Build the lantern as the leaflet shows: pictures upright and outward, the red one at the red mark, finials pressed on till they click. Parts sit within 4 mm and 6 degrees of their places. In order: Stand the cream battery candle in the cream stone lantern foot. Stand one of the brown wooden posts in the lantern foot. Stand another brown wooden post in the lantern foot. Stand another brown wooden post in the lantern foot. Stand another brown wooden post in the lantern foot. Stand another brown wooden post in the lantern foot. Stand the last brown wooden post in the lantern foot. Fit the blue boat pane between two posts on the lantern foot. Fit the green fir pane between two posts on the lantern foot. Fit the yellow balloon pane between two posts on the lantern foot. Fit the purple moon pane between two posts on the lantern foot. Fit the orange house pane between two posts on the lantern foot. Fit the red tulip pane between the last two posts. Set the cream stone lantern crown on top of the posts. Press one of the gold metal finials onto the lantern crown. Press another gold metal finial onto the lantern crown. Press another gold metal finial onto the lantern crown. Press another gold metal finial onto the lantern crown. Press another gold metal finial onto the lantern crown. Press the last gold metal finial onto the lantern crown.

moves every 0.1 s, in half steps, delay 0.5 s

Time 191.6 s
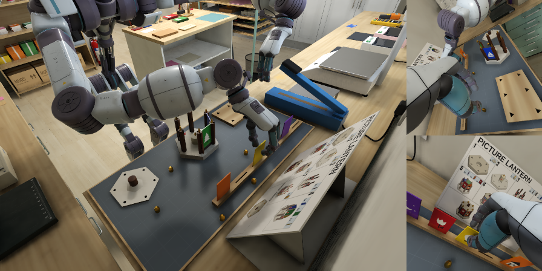C541 R538626378505600494570492429021t521537653i530579655m506578655e402588385 L555601451500600500551500586027t522466653i530419654m506419654e544541580

Rt500504500i500495500m500494500
Rt500504500i500495500
Rt500504499i500498499m500498499
Rt501511496i500494497m501496497
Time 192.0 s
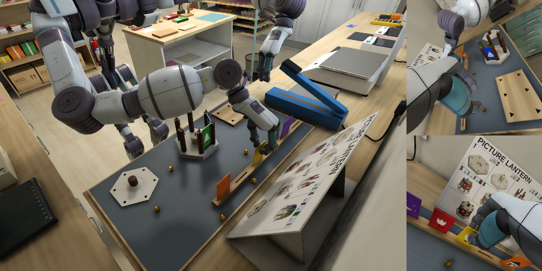C541 R538626378505600494570492429008t522543653i530572655m506571655e402588385 L555601451500600500551500586027t522466653i530419654m506419654e544541580

Rt502519493i499490495m501494496
Rt502519492i499489495m501493496
Rt502519493i499488495m500492496
hold
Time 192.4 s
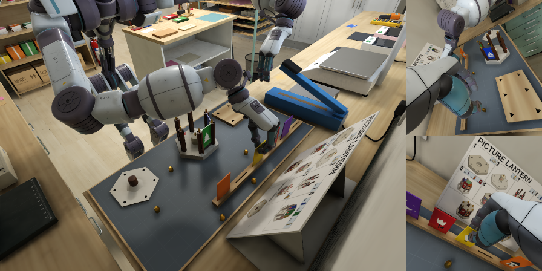C541 R538626378505600494570492429000t522545654i530566655m505566656e402588385 L555601451500600500551500586027t522466653i530419654m506419654e544541580

hold
hold
hold
hold
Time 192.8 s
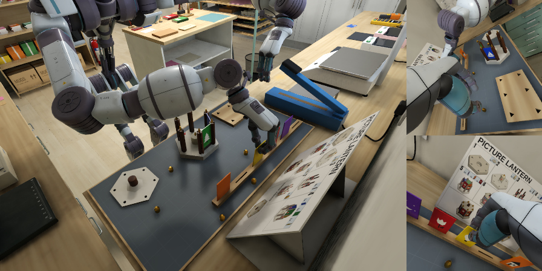C541 R538626378505600494570492429000t522548652i529565654m505566654e402588385 L555601451500600500551500586027t522466653i530419654m506419654e544541580

R500488500
R500476500
R500454500500498500500
R494442501500494500500
R485438503500486500500e482470478
R475450505500476500500e467474473
R466458508500468500500
R462462509500464500500
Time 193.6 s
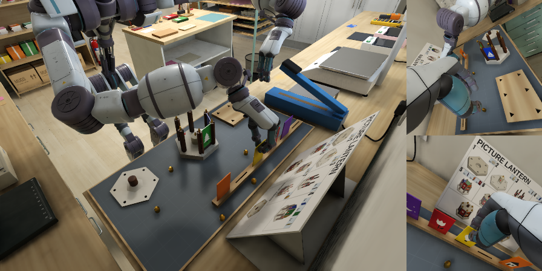C541 R538623378505600494570492429000t521548652i529565654m505566654e403586385 L555601451500600500551500586027t522466653i530419654m506419654e544541580

R461466513502462500500
R463466513502460500500
R463466511502460500500
R462468509502460500500
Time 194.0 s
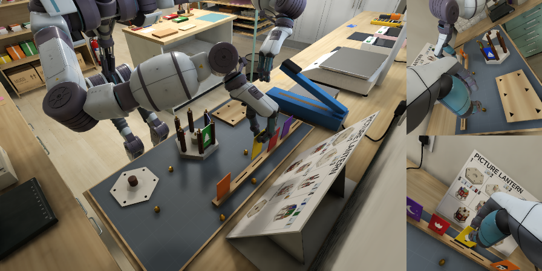C541 R535612378506600494578492438000t522548652i529566654m505565654e397581380 L555601451499600500551500586027t522466653i530419654m506419654e544541580

R462468509502460500500e457480479
R462470509502460500500
R464468507502462500500
R466468510502462500500
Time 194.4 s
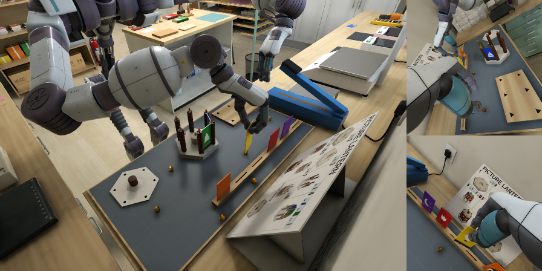C541 R528606381507600495590492457000t522548652i529566654m505565654e389580376 L555601451499600500551500586027t522466653i530419654m506419654e544542580

R464466507502462500500
R464468509502460500500
R462470509502460500500
R461472511502460500500
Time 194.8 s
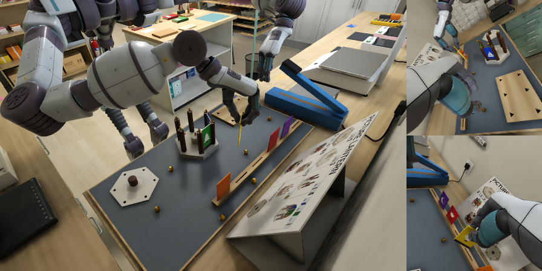C541 R520599383508600497599492486000t522548652i529566654m505565654e379576372 L555601451499600500551500586027t522466653i530419654m506419654e544542580

R461482511502460502500
R464490509502460502500t501519493i500489496
R466500510504462503500e490500498
R466500510504462501500e492500498
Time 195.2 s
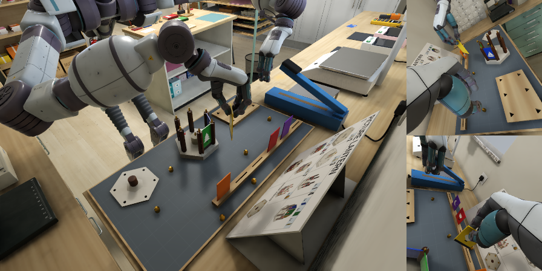C541 R512592385509600500599491513000t522548652i529566654m505565654e374574370 L555601451499600500551500586027t522466653i530419654m506419654e544542580

R466500510502460500500
R464500509502460500500
R464500509502460500500
R464500509502462500500
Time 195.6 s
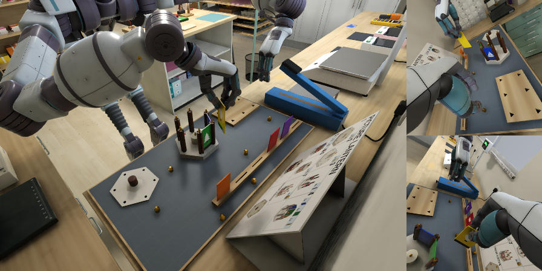C541 R505588387508600502592492539000t521548652i529566654m505565654e371574369 L555601451499600500551500586027t522466653i530419654m506419654e544542580

R464500509502462502500
R464502507502460502500
R466502510502460502500
R466504510502460502500e510498502
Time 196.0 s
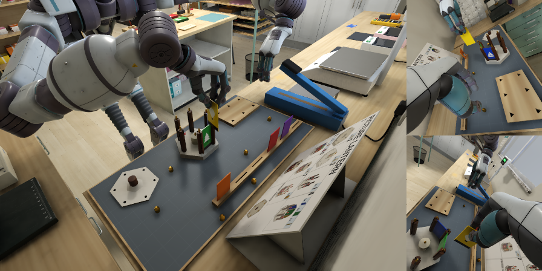C541 R497588389508600505578491561000t521548652i529566654m505565654e370575369 L555601451500600500551500586027t522466653i530419654m506419654e544542580

R466502510502460502500e510494500
R466500510502462500500
R467504510502464502500
R472508509502468502500
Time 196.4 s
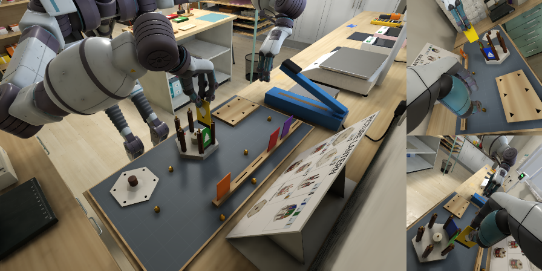C541 R490588391507600507559490580000t521548652i529566654m505565654e371576370 L555601451500600500551500586027t522466653i530419654m506419654e544542580

R480514506502478502500
R489516502500486502500
hold
hold
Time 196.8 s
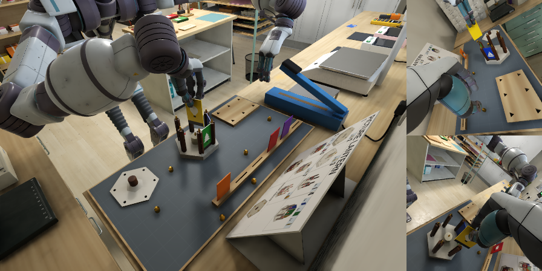C541 R483588393505599510536489593000t521548652i529566654m505565654e372575370 L555601451499600500551500586027t522466653i530419654m506419654e544542580

hold
hold
R498500500502496502500
R498500500502494502500
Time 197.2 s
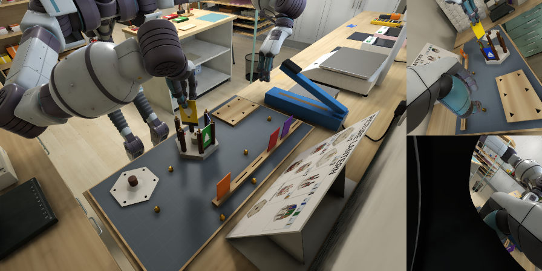C541 R479591394503599510523489597000t521548652i529566654m505565654e373576370 L555601451500600500551500586027t522466653i530419654m506419654e544542580

R498500500500494502500
R500502500500496500500
R498506500
R498510500
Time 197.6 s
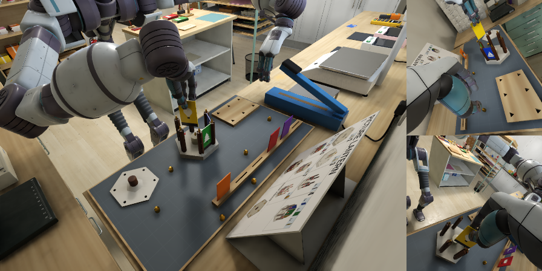C541 R479591394502599510522489597000t521548652i529566654m505565654e373576370 L555601451500600500551500586027t522466653i530419654m506419654e544542580

R500510500
R500510500
R500510500
R500510500
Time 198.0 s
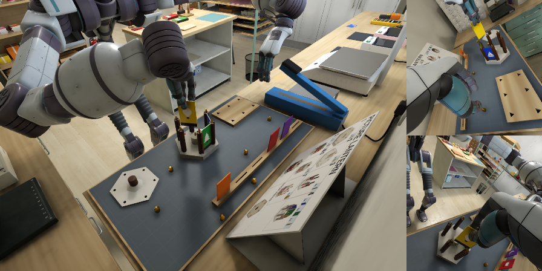C541 R479591394501599511519489598000t521548652i529566654m505565654e374576371 L555601451500600500551500586027t522466653i530419654m506419654e544542580

R500508500
R500508500
R500508500
R500508500
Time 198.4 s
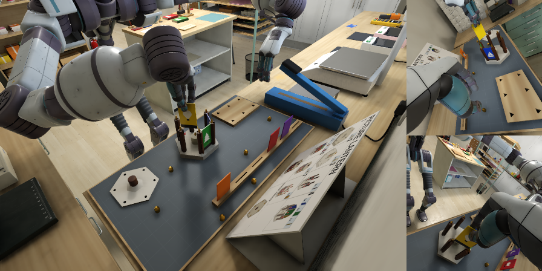C541 R479593393501599511519489598000t521548652i529566654m505565654e374577371 L555601451500600500551500586027t522466653i530419654m506419654e544542580

hold
hold
hold
hold
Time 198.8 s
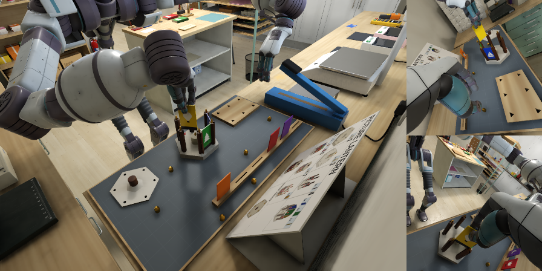C541 R479595393501599511519489598000t521548652i529566654m505565654e374578371 L555601451500600500551500586027t522466653i530419654m506419654e544542580

R502500500
R502500500500498500500
R502502500
hold
R500504500
R500506500
R500508500
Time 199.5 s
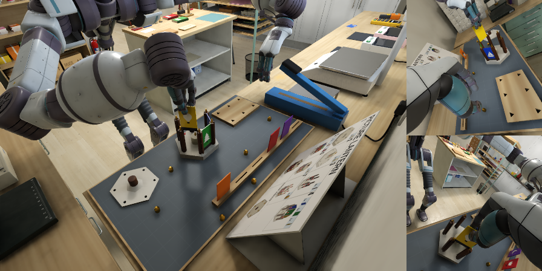C541 R479596393501599511519489598000t521548652i529566654m505565654e374579371 L555601451500600500551500586027t522466653i530419654m506419654e544542580

R500508500
R500508500
R498510498
R498512498
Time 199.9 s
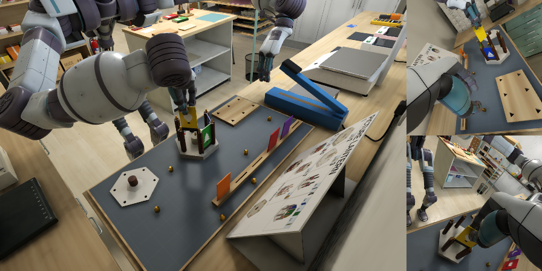C541 R479596393501599511518489598000t521548652i529566654m505565654e374579371 L555601451500600500551500586027t522466653i530419654m506419654e544542580

R498512500e494498499
R500512502
R500510500
R500514500
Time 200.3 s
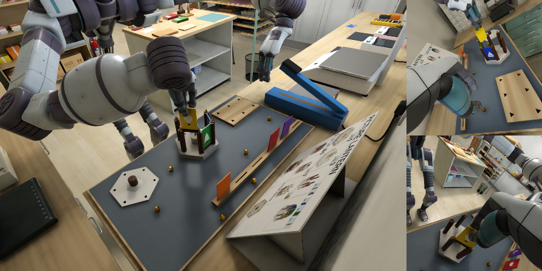C541 R479598393501599511518489598000t521548652i529566654m505565654e374580372 L555601451500600500551500586027t522466653i530419654m506419654e544542580

R500512500
R500512500
R500512500t500519493
R500512500
